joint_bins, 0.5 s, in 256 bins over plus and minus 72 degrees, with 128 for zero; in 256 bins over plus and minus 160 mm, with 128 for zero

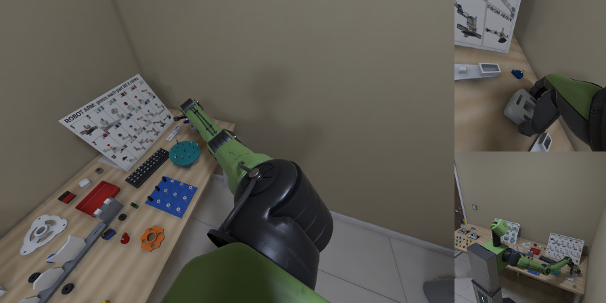R joints 44 33 46 -63 23, 609 -563 23, -12 -13 -98, 72 -70 0, 56, tips 15 9 124, 24 81 126, 6 80 125, -10 40 67. Torso joints 665. Base. Head -58 50. Camera 91 -66 616, 34 -54 -77, -85 -53 0

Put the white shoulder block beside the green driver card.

128 128 128 128 128 103 129 137 127 127 123 128 128 125 127 128 128 124 128 128 128 128 128 128
